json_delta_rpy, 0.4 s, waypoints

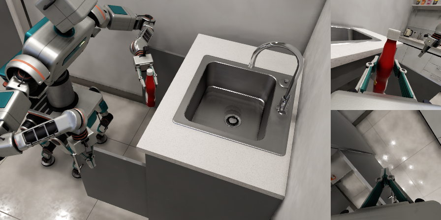R 562 -478 664, 16 -8 -98, -43 -90 0, 0. L 632 6 742, 59 -79 -16, -80 -60 1, 49. Camera 1108 -1067 1848, -23 63 -74, 93 36 2

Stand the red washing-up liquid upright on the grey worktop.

{"right": {"position": {"x": -0.1, "y": -0.1, "z": 0.4}, "rotation": {"roll": 0.1, "pitch": 0.0, "yaw": 0.0}}, "left": {"position": {"x": 32.6, "y": -105.1, "z": 144.4}, "rotation": {"roll": 0.1, "pitch": -0.4, "yaw": -5.3}, "grip": 0.27}}
